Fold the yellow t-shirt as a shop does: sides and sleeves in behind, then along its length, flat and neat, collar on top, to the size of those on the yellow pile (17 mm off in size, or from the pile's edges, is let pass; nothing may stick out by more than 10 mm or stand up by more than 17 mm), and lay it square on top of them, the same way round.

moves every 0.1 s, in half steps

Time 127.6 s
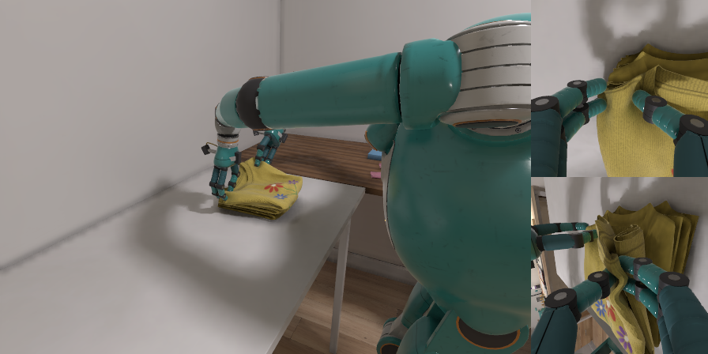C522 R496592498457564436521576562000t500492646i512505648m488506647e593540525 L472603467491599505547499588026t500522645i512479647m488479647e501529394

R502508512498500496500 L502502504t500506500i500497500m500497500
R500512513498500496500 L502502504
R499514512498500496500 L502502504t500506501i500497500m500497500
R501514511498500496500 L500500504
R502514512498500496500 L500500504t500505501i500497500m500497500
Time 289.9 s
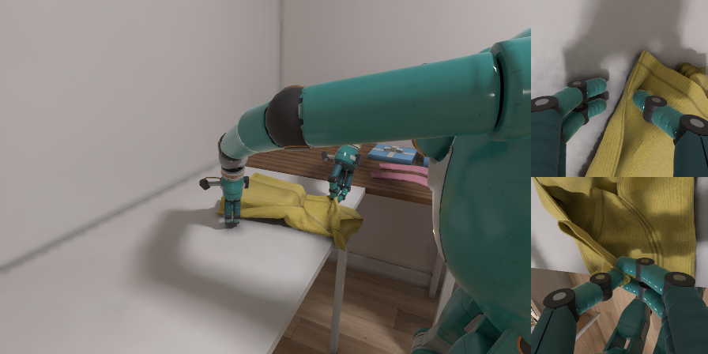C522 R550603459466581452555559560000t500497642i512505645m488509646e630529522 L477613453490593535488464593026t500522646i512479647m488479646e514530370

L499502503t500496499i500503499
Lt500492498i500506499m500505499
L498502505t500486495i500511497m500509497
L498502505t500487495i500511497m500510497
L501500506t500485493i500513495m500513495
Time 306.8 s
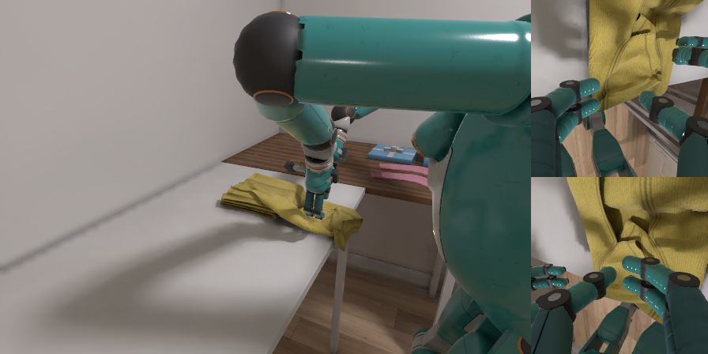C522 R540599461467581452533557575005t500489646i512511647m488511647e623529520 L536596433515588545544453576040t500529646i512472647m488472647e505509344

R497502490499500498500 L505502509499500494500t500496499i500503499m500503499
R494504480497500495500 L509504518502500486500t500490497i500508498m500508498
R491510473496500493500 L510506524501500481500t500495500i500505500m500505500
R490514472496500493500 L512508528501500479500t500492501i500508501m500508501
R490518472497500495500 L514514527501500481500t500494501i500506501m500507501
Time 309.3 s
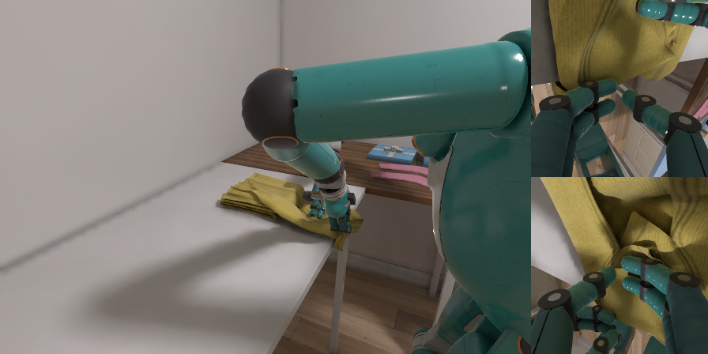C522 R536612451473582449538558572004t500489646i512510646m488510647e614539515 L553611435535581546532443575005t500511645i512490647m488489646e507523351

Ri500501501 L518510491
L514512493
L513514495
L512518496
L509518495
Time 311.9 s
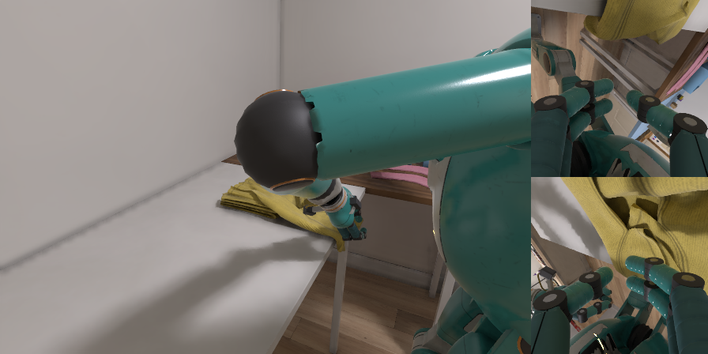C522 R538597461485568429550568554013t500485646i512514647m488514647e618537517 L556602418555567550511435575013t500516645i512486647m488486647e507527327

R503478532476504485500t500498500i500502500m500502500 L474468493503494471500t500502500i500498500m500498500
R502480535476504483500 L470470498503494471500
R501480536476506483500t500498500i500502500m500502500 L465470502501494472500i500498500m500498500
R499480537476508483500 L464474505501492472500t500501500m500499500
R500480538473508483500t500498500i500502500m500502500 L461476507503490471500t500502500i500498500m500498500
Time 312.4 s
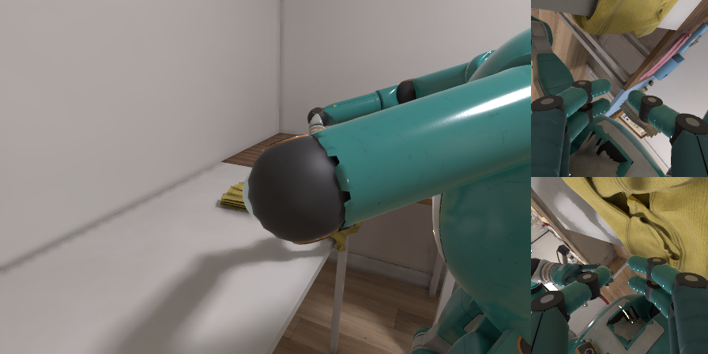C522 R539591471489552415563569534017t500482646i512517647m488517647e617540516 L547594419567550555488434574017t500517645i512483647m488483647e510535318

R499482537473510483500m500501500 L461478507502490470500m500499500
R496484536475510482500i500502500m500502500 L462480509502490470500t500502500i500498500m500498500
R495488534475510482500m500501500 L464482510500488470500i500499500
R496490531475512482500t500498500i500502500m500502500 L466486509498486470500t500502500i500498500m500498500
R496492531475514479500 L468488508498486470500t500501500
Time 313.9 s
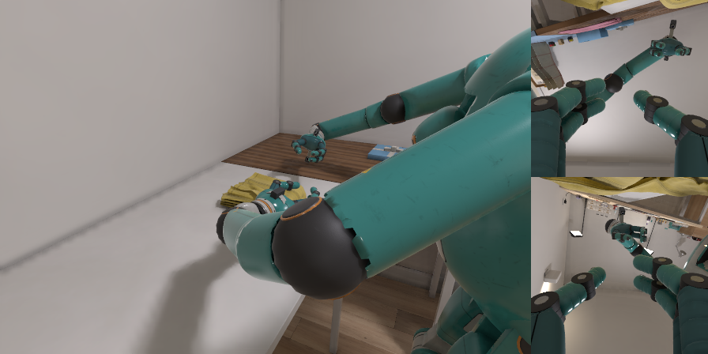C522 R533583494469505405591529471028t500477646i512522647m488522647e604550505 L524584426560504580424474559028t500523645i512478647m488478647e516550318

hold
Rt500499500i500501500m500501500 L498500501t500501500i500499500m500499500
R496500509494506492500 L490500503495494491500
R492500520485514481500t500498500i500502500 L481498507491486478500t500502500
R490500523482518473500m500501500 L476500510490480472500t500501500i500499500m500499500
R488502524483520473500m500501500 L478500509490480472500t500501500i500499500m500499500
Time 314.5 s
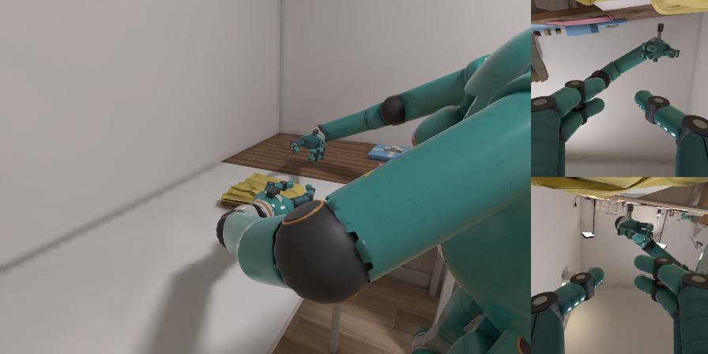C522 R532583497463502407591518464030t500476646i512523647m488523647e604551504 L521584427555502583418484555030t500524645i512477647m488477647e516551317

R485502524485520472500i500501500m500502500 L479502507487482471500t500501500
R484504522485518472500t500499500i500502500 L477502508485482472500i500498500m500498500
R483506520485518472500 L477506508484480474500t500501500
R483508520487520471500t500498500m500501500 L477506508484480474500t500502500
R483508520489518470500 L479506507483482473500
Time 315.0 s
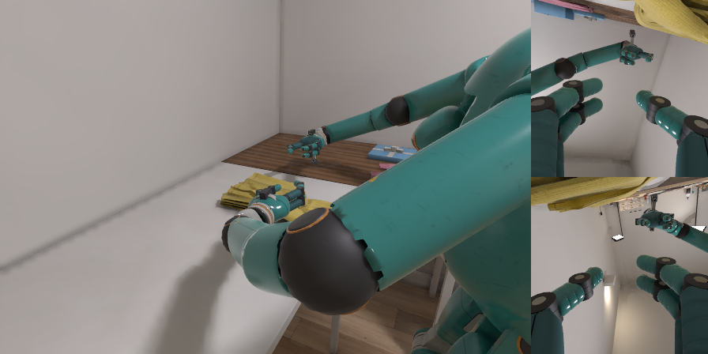C522 R527584504446501416583485446033t500474646i512525647m488525647e610552507 L514585430538501592409516537034t500526645i512475647m488475647e517551314

R483508520490518472500i500501500m500501500 L483506507483484475500i500499500m500499500
R483508515490516472500 L485506506481484476500
R485510515491516471500t500499500m500501500e521484518 L485506506481484476500m500499500
R484510513492516472500 L487506505482484478500
R487508514494514471500 L489506506482486478500
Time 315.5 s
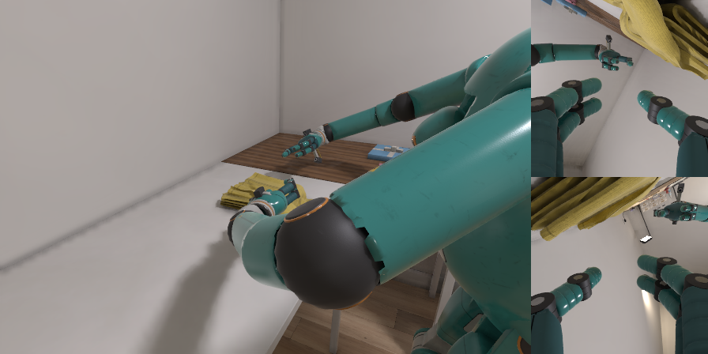C522 R523586508435510425566459437036t500473646i512526647m488526647e615549511 L509587432525511596411541519036t500527645i512474647m488474647e516548312

R489508513494514471500 L491508505480488479500
R488508511494514471500i500501500m500501500 L491508505481488481500t500501500i500499500m500499500
R489512508495512473500 L493508504481488481500
R490510507495510473500 L496508505481488481500
R490510507497510472500 L496508505480490483500
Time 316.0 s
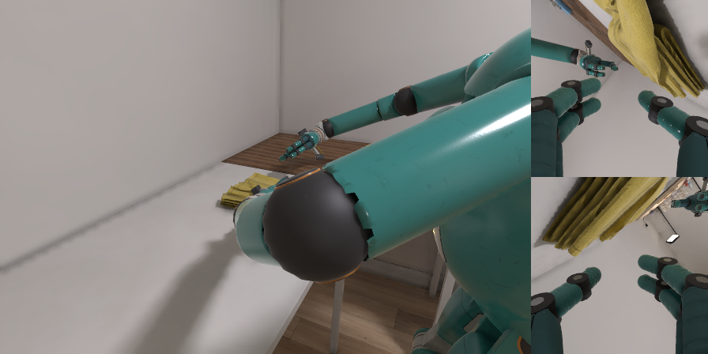C522 R520589511431522431547442434037t500472646i512527647m488526647e617545514 L507589433518523596419558501037t500528645i512473647m488473647e513541313

R490510507498510474500t500499500m500501500 L496510505480492483500t500501500i500499500m500499500
R490512507499508476500 L495510503482492482500
R492512506499508476500 L495512503482492482500
R491512505498508474500 L495512503480492483500
R493510504497506477500i500501499 L498512505481494485500
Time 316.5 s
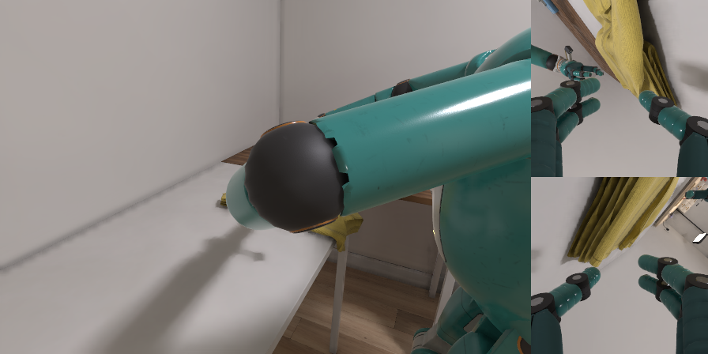C522 R517593513433539436524430432038t500472646i512527647m488527647e615540515 L505593434515539591431570482039t500529645i512473647m488472647e509531318

R495512503498506479500 L498512505484494486500
R495514503500506478500 L497512504484494486500
R492512502500504478500i500501500 L498512501482496487500
R492510502499504480500 L498512501482496487500
R496508502500502487500 L498508501488498490500
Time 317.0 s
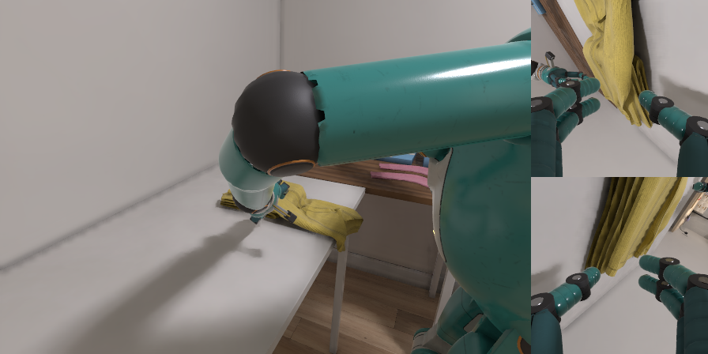C522 R515596514439550439506426433039t500472646i512528646m488527647e609537513 L505596435516551585442574467039t500529645i512473647m488472647e506522326

hold
R500500500499500498500
hold
hold
L500500500
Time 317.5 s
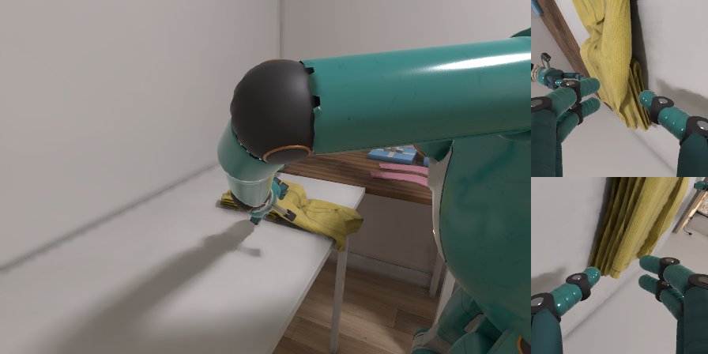C522 R516597514441552439504426433039t500472646i512528646m488527647e608537513 L505597435517552584443574465039t500529645i512473647m488472647e506520328

B507500500
B519500500
B528500500
B526500500
B514500500
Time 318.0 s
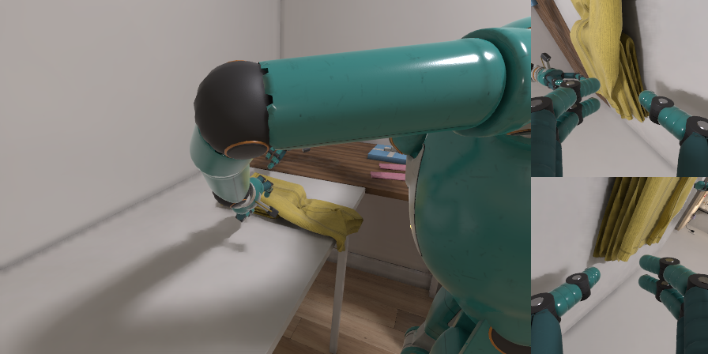C522 R505598519441552438504425433039t500472646i512528646m488527647e600537517 L495597440517552584443575465039t500529645i512473647m488472647e498520332

hold
hold
R504496498
hold
hold
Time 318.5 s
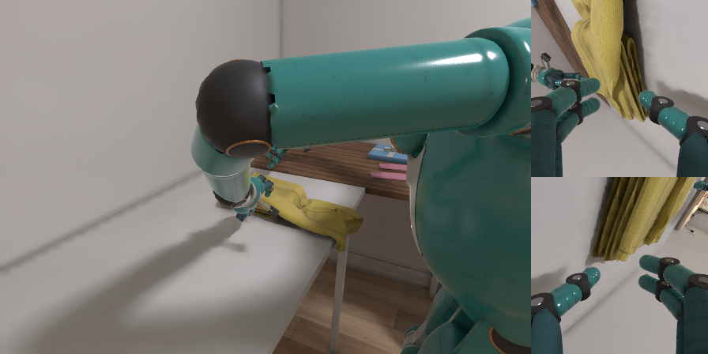C522 R506597519441552439504426433039t500472646i512528646m488527647e599537518 L496597439517552584443574465039t500529645i512473647m488472647e497520332

hold
hold
hold
hold
R499506494502500499500 L495494516
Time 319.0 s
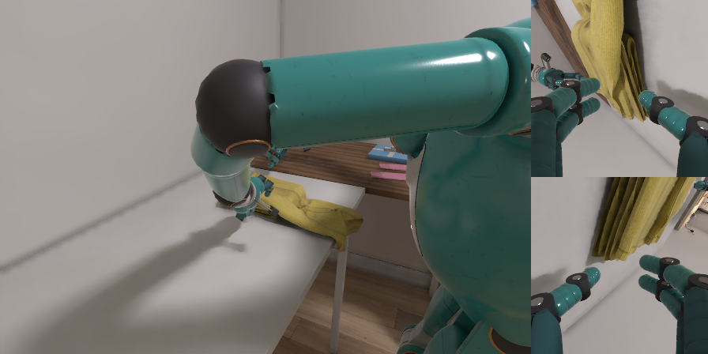C522 R506597518440552439504426433039t500472646i512528646m488527647e599537518 L496597439517552584443574465039t500529645i512473647m488472647e497520332

R499510485502502499500 L493488533498498501500
R500512482502502499500 L492488540496498502500
R498512483504502498500 L490492541496498502500
R496512484 L488492542
R495512482502500499500 L486492543498498501500
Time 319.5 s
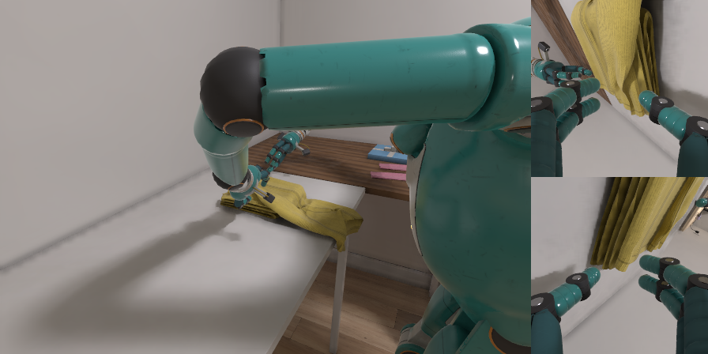C522 R506600514440554441502427431039t500472646i512528646m488527647e601536519 L494594450516554583442573464039t500529645i512473647m488472647e496517343

R494512480504500498500 L485494544496498502500
R492510484504502498500 L486494546497498504500
R490508485 L484494547497498504500
R490508480502502499500 L481500546496498502500
R488508481504502498500 L478500550496498502500
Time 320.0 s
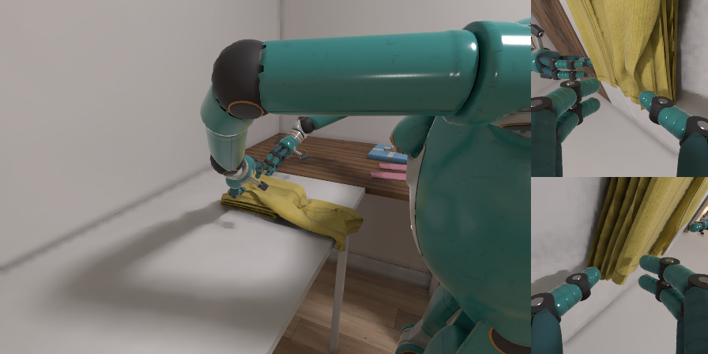C522 R504603509440556443501429430039t500472646i512528646m488527647e601537518 L489593462513556582441571461039t500529645i512473647m488472647e497515356

R485508483505502497500 L477502550496498502500
R485506485 L480504544496498502500
R488504486 L484506533
R491502487 L490508519
R494500488 L493512508
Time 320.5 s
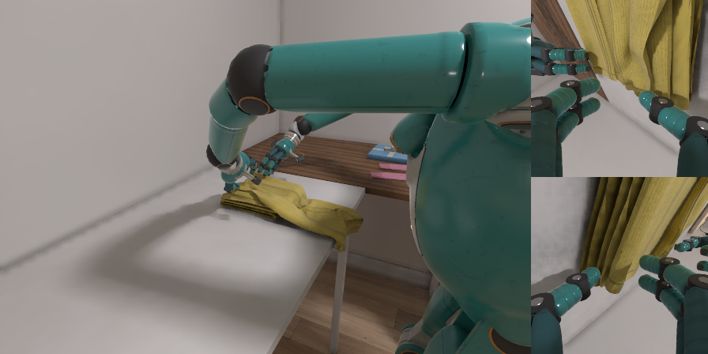C522 R500604505440558444499430428039t500472646i512528646m488527647e598536517 L485594472512558580441569459039t500529645i512473647m488472647e501516369

R494498489 L496516502
R494500492 L497518504
R495500494 L497516504
R495498496t500500499 L501512502
R498494496 L499506498
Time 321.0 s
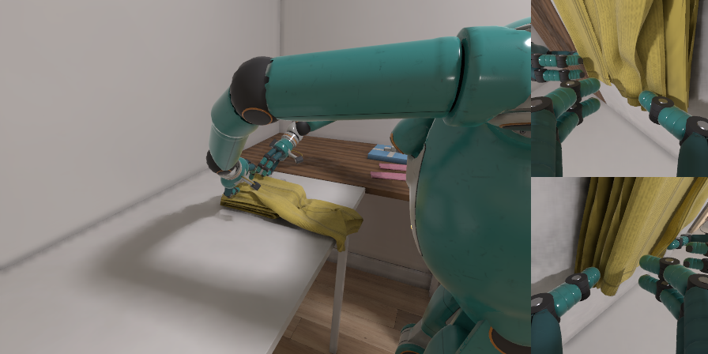C522 R499604503440558444499430428039t500471646i512528646m488527647e598536517 L484598473512558580441569459039t500529645i512473647m488472647e501520370

R499492498t500500499 L496502493
R500490500 L493500490
R500488500 L492502489
R499488498 L493502486
R499490498 L492502484
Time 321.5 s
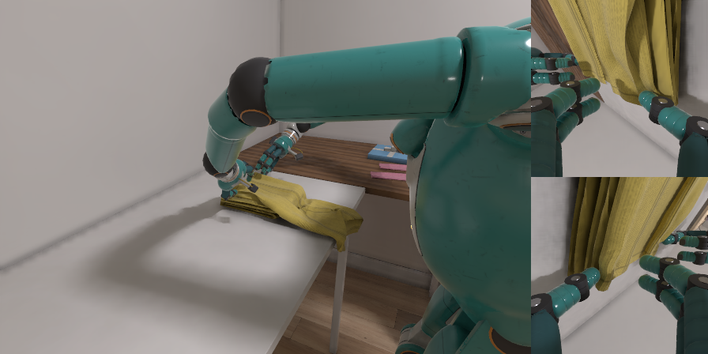C522 R498601503440558444499430428039t500471645i512528646m488527647e598534518 L482599470512558580441569459039t500529645i512473647m488472647e501520368

R499490498 L492500484
R499490498 L493498486
R499490498 L493498490
R501492497 L493502490
R499492498 L493504490
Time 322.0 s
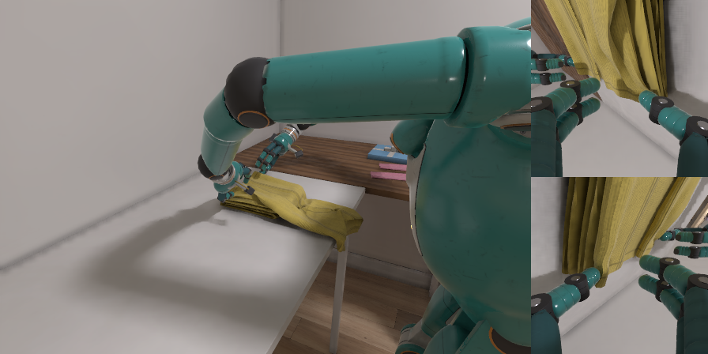C522 R498598502440558444499430428039t500471645i512528646m488527647e599532518 L480599467512558580441569459039t500529645i512473647m488472647e500520366

R499492498 L492504493
R498492496 L494504497
R497494499 L495506498
hold
hold
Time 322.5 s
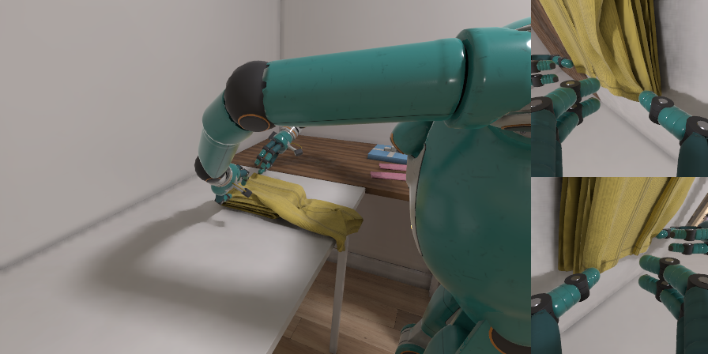C522 R498597502440558444499430428039t500471645i512528646m488527647e599531519 L479600466512558580441569459039t500529645i512473647m488472647e500521365

R501500497
hold
R500500500
R499500503502502499500t500499500m500501499
R499504503507504492500 L501500497498498501500
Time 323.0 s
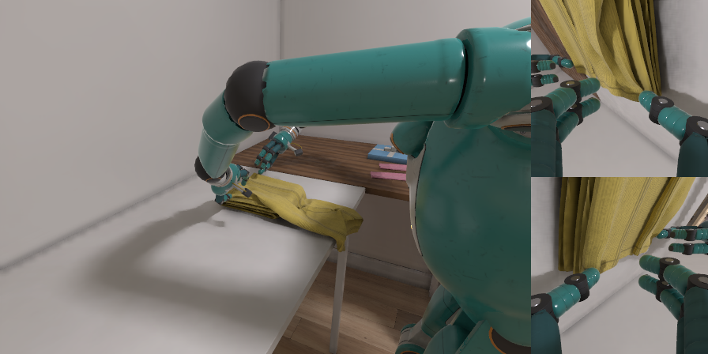C522 R498597502440559446498431427040t500471645i512528646m488528647e599531519 L479600466512558580441569458039t500529645i512473647m488472647e500521365

R501506502511508487500i500501500 L504502495
R500506500515508485500m500501500 L504502495496498502500
R500510500516508483500 L504504495
R498508501516508483500 L505500497496498502500
R499510498516508483500 L505502497496498502500
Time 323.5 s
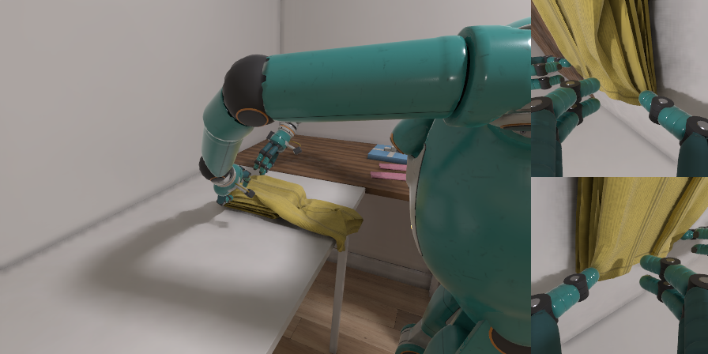C522 R498600503447574459483443420041t500470645i512529646m488528646e595522518 L480600465509561579441567455039t500529645i512473647m488472647e499520365

R499508498516508483500 L505500497496498502500
R498510496515508481500 L505502497496498502500
R498508496515508481500 L506502499496498502500
R498508496517508480500 L506502499496498502500
R497508495517506480500 L505502502496498502500
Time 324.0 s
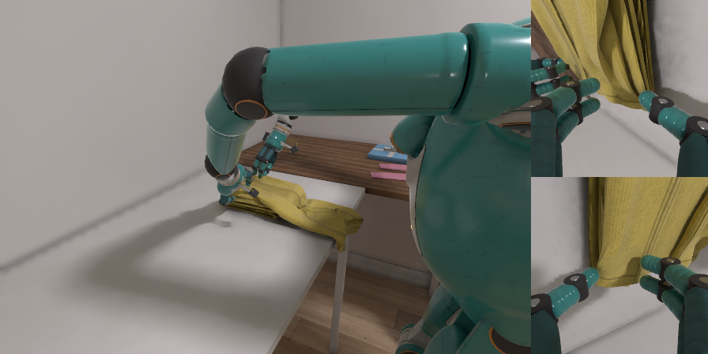C522 R498602502457586472469457415041t500470645i512529646m488528646e586512513 L481601464507563577441565452039t500529645i512473647m488472647e499517365

R497508495515506481500 L505502502496498502500
R498508496516506483500 L506502503496498502500
R498506496515504485500 L506500503496498502500
R499504494514504488500t500503500i500497500m500497500 L505500506496498502500
R500504496515504490500t500501500i500499500m500499500 L506502508496498502500
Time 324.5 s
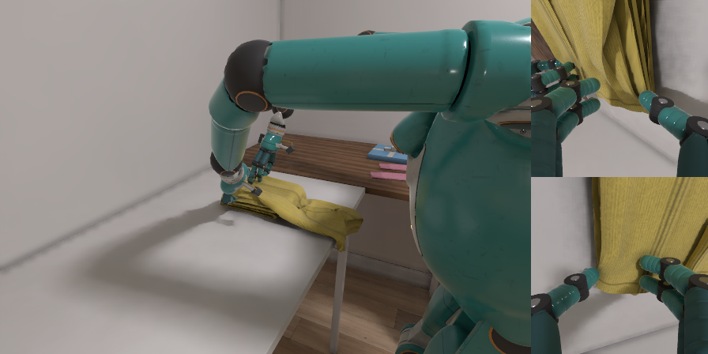C522 R498604501470595488459476412039t500471645i512528646m488528646e576506504 L483601465504566575440562449039t500529645i512473647m488472647e500515367

R500504496513504491500t500503500i500497500m500498500 L506500508496500502500
R498504496510502493500t500507499i500495499m500495499 L506500508496500500500
R499504498507502496500t500510498i500493499m500492499 L506502508
R499504498t500512497i500492498m500490498e496502497 L506502511500500500500
R498502496502500499500t500512496i500490498m500490497e498506501 L505502509
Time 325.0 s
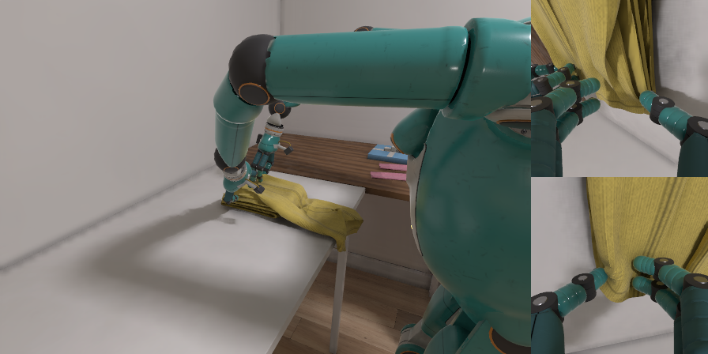C522 R497604501474596495457484411023t500480644i512521645m488519645e572503499 L484601467503568574440560447040t500529645i512473647m488472647e501513370

R497502495501500497500t500508498i500493499m500494499 L505500509
R496502493t500503500i500497501m500499501 L506500511
R495502491t500501501i500500501m500502502 L506500511
R495502491 L506502512
R496502493498498501500t500503500i500501501m500500501 L506502512t500496500
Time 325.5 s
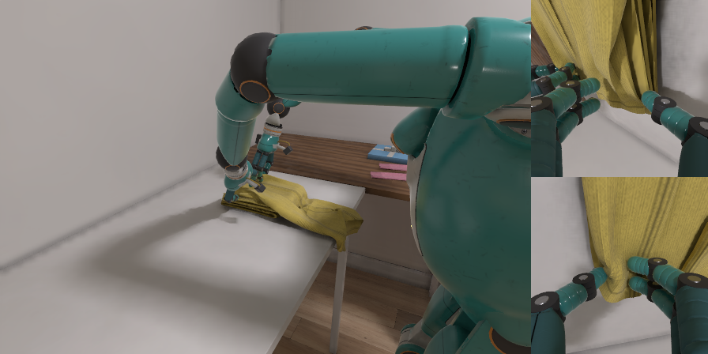C522 R497604500475597496456485411020t500479645i512516645m488517645e571503499 L484601467502568573440560446042t500532645i512473647m488472647e501513371

R496502493495498503500t500505499i500500501m500499500 L507502514
R496502493493498504500 L507502514t500495500
R496504493493498504500 L507502514
R495504491493498504500t500507498m500499500 L508502516t500494500
R494502489493498504500 L508502516t500493500
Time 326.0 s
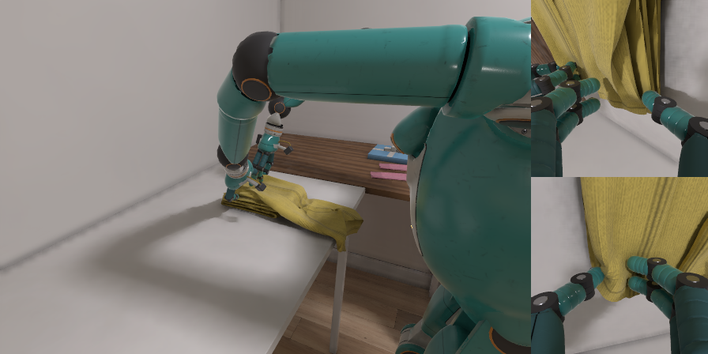C522 R497604500474596493458482411023t500476646i512516645m488516646e573504500 L484601469502568573440559446042t500532646i512473647m488472647e502512373

R494502489491498505500 L509504518
R493500490491498505500 L509504518t500492499
R492500489491498505500 L511502517t500492499
R494500488491498505500 L511502517t500492499
R494502489491498505500 L509504518t500492499
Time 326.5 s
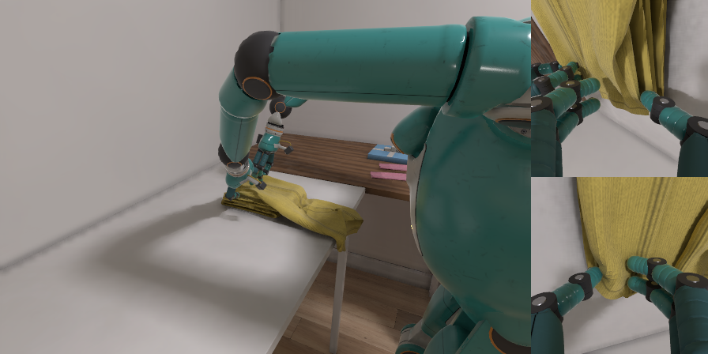C522 R497604500471595488459476412025t500474646i512516645m488516646e575506503 L485600470501569573440559446041t500530646i512473647m488472647e503512374

R494502489 Lt500492499
L510504515t500492499
Rt500505499i500499500m500499500 Lt500501500
Rt500503500 Lt500505501
Ri500498500
